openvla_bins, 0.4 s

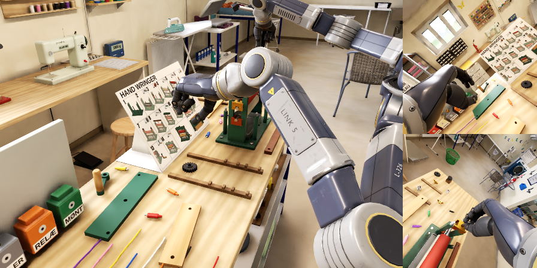R 237 -346 1264, 0 88 47, 36 -44 83, 0, tips 15 42 124, 25 54 126, 6 51 125, -10 41 59, -22 41 53. L -28 -46 703, -33 68 66, 70 64 -31, 24, tips 15 -27 124, 23 -66 125, 6 -67 125, -10 -40 66, -21 -39 60. Base. Camera 600, 0 -88 -47

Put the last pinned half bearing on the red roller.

127 131 130 128 130 129 0 128 128 128 128 128 128 128 128 128 128 128 128 128 128 128 128 128 128 128 128 128 66 128 128 128 128 128 128 128 128 128 128 128 128 128 128 128 128 128 128
